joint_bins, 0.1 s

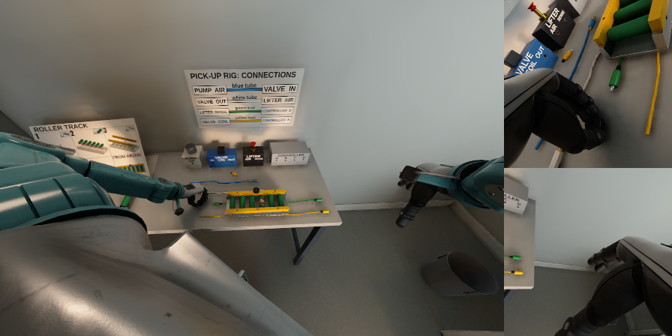R joints 70 31 -57 122 43 -107 68, 459 -114 347, 0 0 -100, 100 0 0, 96, tips 15 -12 123, 21 106 124, 4 106 125. L joints -20 80 -33 101 -14 -15 93, 295 465 18, 0 1 -100, -100 4 0, 20, tips 15 -29 124, 24 -64 125, 6 -65 125. Torso joints 412. Base. Head 35 47. Camera 102 46 668, 56 39 -73, 57 -82 0

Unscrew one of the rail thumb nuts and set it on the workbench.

128 128 128 128 128 128 128 255 128 128 128 128 128 128 128 128 128 127 128 129 128 128 128 129 19 128 132 129 128 126 128 128 126 128 128 128 128 128 128 128
